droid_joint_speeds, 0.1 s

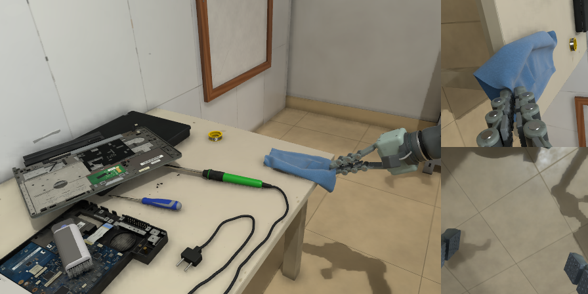R joints 99 5 -85 75 -82 98 -108, 548 90 189, 0 0 -100, 0 100 0, 116. L joints -36 46 24 132 1 -71 -24, 427 538 24, 59 58 -56, 39 40 83, 3. Torso joints 18. Camera -154 906 465, 85 -12 -50, -17 -98 -5

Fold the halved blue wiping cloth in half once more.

[0.00, 0.00, 0.00, 0.00, 0.00, 0.00, 0.00, 0.00, 0.00, 0.00, 0.00, 0.00, 0.00, 0.00, 0.00, 0.87, 0.000]
